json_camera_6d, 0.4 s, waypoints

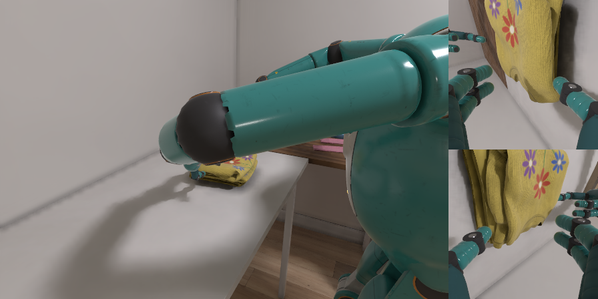R 51 -62 1012, -46 84 -28, -14 -38 -91, 76, tips 0 -48 146, 12 46 147, -12 46 146. L -55 34 856, 26 16 95, -33 94 -6, 72, tips 0 45 146, 12 -44 147, -12 -44 147. Base. Camera 1229, -1 -93 -37
{"right": {"position": [0.051, -0.062, 1.012], "rotation": [0.877, 0.382, -0.292, -0.137, -0.383, -0.913], "gripper": 0.076, "thumb": [0.000, -0.048, 0.146], "index": [0.012, 0.046, 0.147], "middle": [-0.012, 0.046, 0.146]}, "left": {"position": [-0.055, 0.034, 0.856], "rotation": [0.907, 0.301, -0.294, -0.333, 0.941, -0.064], "gripper": 0.072, "thumb": [0.000, 0.045, 0.146], "index": [0.012, -0.044, 0.147], "middle": [-0.012, -0.044, 0.147]}, "base": [0.000, 0.000, 0.000]}

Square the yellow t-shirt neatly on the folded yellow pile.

{"right": {"position": [0.063, -0.043, 1.012], "rotation": [0.863, 0.427, -0.269, -0.026, -0.495, -0.868], "gripper": 0.074, "thumb": [0.000, -0.046, 0.145], "index": [0.012, 0.045, 0.146], "middle": [-0.012, 0.045, 0.146]}, "left": {"position": [-0.056, 0.040, 0.838], "rotation": [0.907, 0.301, -0.294, -0.333, 0.941, -0.064], "gripper": 0.073, "thumb": [0.000, 0.046, 0.146], "index": [0.012, -0.045, 0.147], "middle": [-0.012, -0.045, 0.147]}, "base": [0.000, 0.000, 0.000]}
